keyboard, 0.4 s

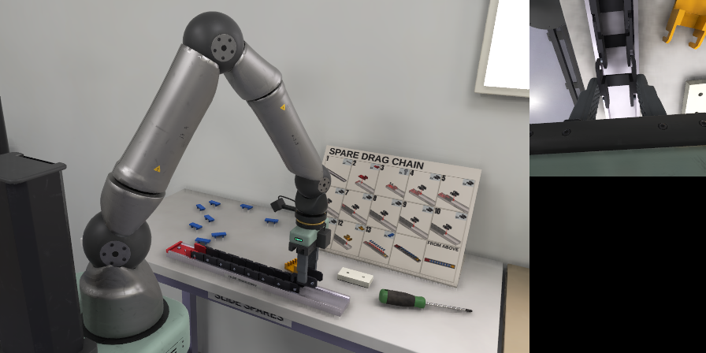R 110 536 895, 0 100 0, 51 0 86, 42. Base. Camera 603, 1 32 95, 100 -2 0

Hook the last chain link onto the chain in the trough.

> d1 f4 w1 x10
